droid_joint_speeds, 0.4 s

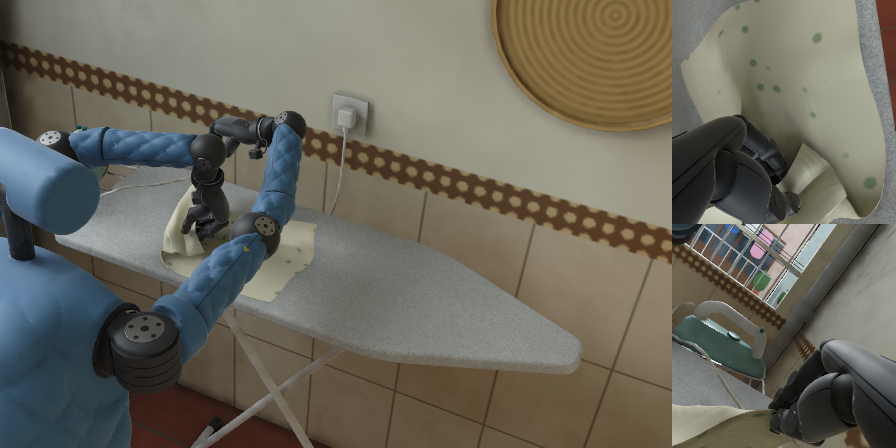R joints 107 6 -57 31 120 -77 -59, 715 -2 1006, 0 47 -88, 11 88 47, 0, tips 16 40 124, 24 52 125, 6 50 125, -13 47 121. L joints 121 -9 -89 64 90 -100 14, 547 -53 921, -16 63 -76, -55 58 60, 7, tips 17 -36 123, 25 -58 124, 6 -60 124, -13 -56 121. Torso joints 177. Camera -645 -861 1930, 77 31 -56, 42 -91 7

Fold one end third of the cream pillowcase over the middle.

[0.00, 0.00, 0.00, 0.00, 0.00, 0.00, 0.00, 1.00, 0.000, 0.000, 0.000, 0.000, 0.000, 0.000, 0.000, 0.000, 0.000, 0.000, 0.000, 0.000, 0.00, -0.01, 0.00, -0.02, 0.00, 0.00, -0.01, 1.00, 0.000, -0.012, 0.000, -0.001, 0.014, 0.000, 0.000, 0.014, 0.000, 0.002, 0.014, 0.000, 0.000]
